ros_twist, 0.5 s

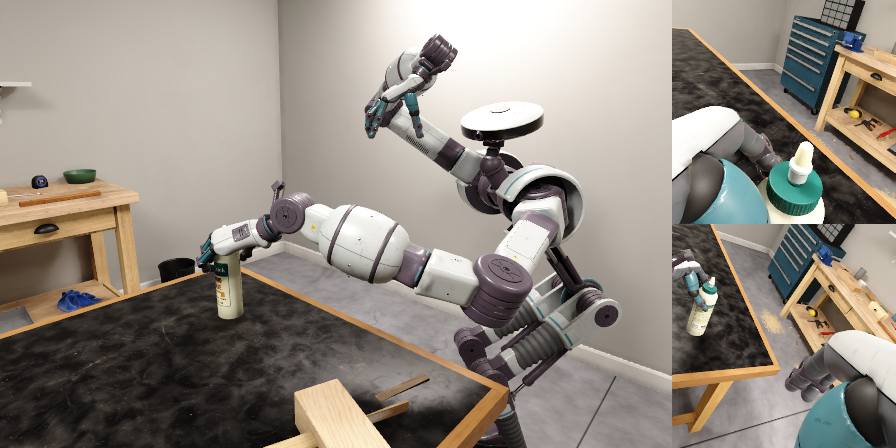R 503 76 437, 0 0 -100, 100 0 0, 119, tips 21 -13 152, 30 130 154, 6 130 155. L 956 368 155, 29 -62 -73, -91 -42 0, 59, tips 23 -16 153, 30 -96 154, 5 -96 154. Camera 721 1397 557, -3 -96 -29, -100 3 1

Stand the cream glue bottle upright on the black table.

right_twist: {linear: {x: 0.000, y: 0.000, z: 0.000}, angular: {x: 0.00, y: 0.00, z: 0.00}}
right_gripper: {position: 0.119}
right_thumb: {thumb_x: 0.000, thumb_y: 0.000, thumb_z: 0.000}
right_index: {index_x: 0.000, index_y: 0.000, index_z: 0.000}
right_middle: {middle_x: 0.000, middle_y: 0.000, middle_z: 0.000}
left_twist: {linear: {x: -0.005, y: 0.001, z: 0.065}, angular: {x: 0.20, y: -0.01, z: 0.00}}
left_gripper: {position: 0.077}
left_thumb: {thumb_x: -0.002, thumb_y: 0.023, thumb_z: -0.002}
left_index: {index_x: 0.000, index_y: -0.022, index_z: 0.000}
left_middle: {middle_x: -0.001, middle_y: -0.021, middle_z: 0.000}
